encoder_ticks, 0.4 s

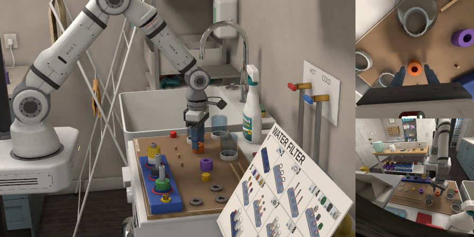R joints -11 37 106 0 37 34, 575 98 48, 0 0 -100, -39 -92 0, 50. Torso joints 525. Base. Camera 450 -1549 708, 3 94 -33, 100 -5 -3
1926,2467,3253,2051,2471,2431,50,525,0,0,2048

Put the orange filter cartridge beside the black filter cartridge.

1926,2476,3254,2051,2462,2430,10,525,0,0,2048
